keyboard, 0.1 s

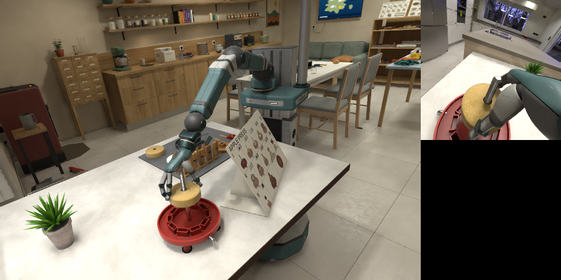R -136 489 679, 18 92 -36, -86 -3 -51, 96, tips 15 -15 122, 21 105 124, 4 100 125. Base. Camera 656, -4 42 91, 100 9 0

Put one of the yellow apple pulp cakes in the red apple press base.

> f17 x9
